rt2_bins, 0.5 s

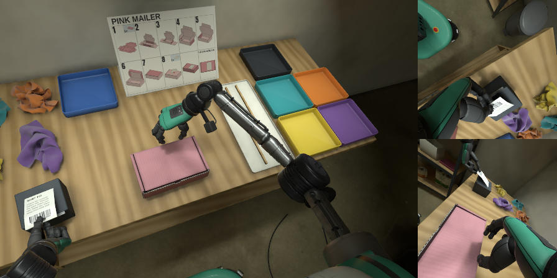R 605 -24 943, 0 0 -100, 13 99 0, 43, tips 15 18 124, 24 76 125, 6 76 125, -10 40 66, -21 39 60. L 462 370 914, 94 15 -30, 30 5 95, 0, tips 15 -41 124, 23 -51 125, 7 -51 125, -9 -40 58, -21 -40 53. Base. Camera 185 103 1654, 45 -29 -84, -35 -93 13

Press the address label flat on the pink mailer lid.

0 128 128 128 128 128 128 140 128 128 128 128 128 128 128 128 128 128 128 128 128 128 128 131 129 139 126 141 128 254 128 128 128 128 128 128 128 128 128 127 127 127 128 127 127 128 128 128
